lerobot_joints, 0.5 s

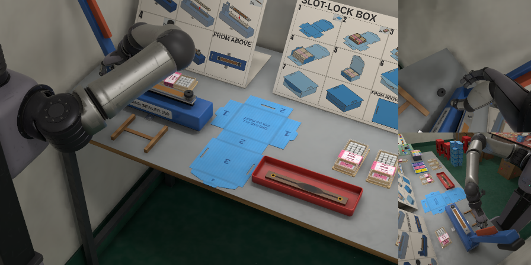R joints 110 31 54 97 -41 -36 -56, 467 22 115, 0 -1 -100, 0 100 -1, 38, tips 13 14 105, 20 65 105, 5 65 105, -8 34 55. Torso joints 771. Camera -685 -938 1239, 64 39 -67, 49 -87 -3
{"j1.pos": 110.5, "j2.pos": 30.5, "j3.pos": 53.6, "j4.pos": 97.3, "j5.pos": -40.7, "j6.pos": -36.1, "j7.pos": -55.5, "grip.pos": 48, "thumb_x.pos": 12.7, "thumb_y.pos": 13.7, "thumb_z.pos": 104.7, "index_x.pos": 20.3, "index_y.pos": 64.7, "index_z.pos": 105.1, "middle_x.pos": 5.1, "middle_y.pos": 64.6, "middle_z.pos": 105.4, "ring_x.pos": -8.1, "ring_y.pos": 33.9, "ring_z.pos": 54.9, "t1.pos": 770.9}

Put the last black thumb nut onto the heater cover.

{"j1.pos": 102.5, "j2.pos": 26.5, "j3.pos": 51.7, "j4.pos": 93.8, "j5.pos": -42.3, "j6.pos": -29.4, "j7.pos": -57.8, "grip.pos": 48, "thumb_x.pos": 12.9, "thumb_y.pos": 13.7, "thumb_z.pos": 104.7, "index_x.pos": 20.6, "index_y.pos": 65.1, "index_z.pos": 105.1, "middle_x.pos": 5.8, "middle_y.pos": 65.1, "middle_z.pos": 105.2, "ring_x.pos": -8.1, "ring_y.pos": 34.0, "ring_z.pos": 54.3, "t1.pos": 770.9}
